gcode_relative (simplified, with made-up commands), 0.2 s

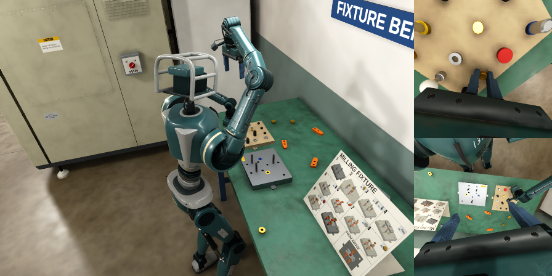R 286 36 557, 0 0 -100, 0 100 0, 110. L 405 281 34, 0 0 -100, -98 -18 0, 17. Base. Camera -402 -1025 1085, 35 74 -57, 86 -50 -11

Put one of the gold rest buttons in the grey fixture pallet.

T2 G91 G1 X0.3 Y-1.3 Z26.0 A0.0 B0.0 C0.0 S0.0
